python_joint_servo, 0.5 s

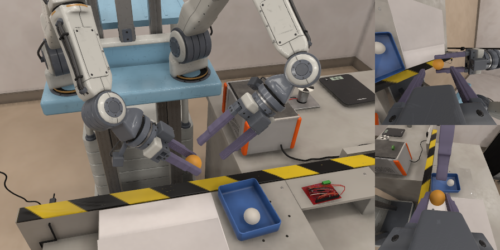R joints -17 31 109 66 48 -123, 675 110 165, 0 71 -71, 100 0 0, 39. L joints 20 27 105 44 73 -43, 677 157 208, 0 -70 -71, 0 -71 70, 65. Torso joints 770. Camera 1184 -3 700, -76 15 -63, 20 98 0
right.servo_j([-0.302, 0.534, 1.903, 1.153, 0.830, -2.144])
right.gripper.move(0.039)
left.servo_j([0.346, 0.473, 1.826, 0.764, 1.275, -0.747])
left.gripper.move(0.065)
torso.move(0.770)

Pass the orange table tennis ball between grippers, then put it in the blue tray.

right.servo_j([-0.302, 0.534, 1.902, 1.152, 0.831, -2.142])
right.gripper.move(0.038)
left.servo_j([0.308, 0.481, 1.873, 0.796, 1.216, -0.767])
